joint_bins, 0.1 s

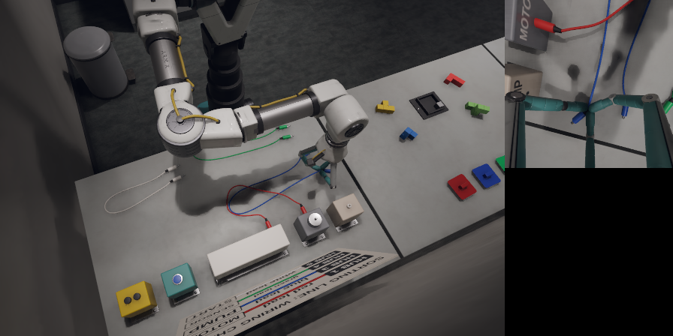R joints 87 17 -89 102 79 -90 -77, 561 64 18, 3 0 -100, -95 30 -3, 1, tips 0 -9 166, 5 3 166, -4 5 165. Torso joints 280. Base. Camera 815 -343 910, -36 23 -90, 45 89 5

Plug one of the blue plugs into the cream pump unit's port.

128 127 129 125 128 127 141 0 128 128 128 128 128 128 128 128 128 128 128 128 128
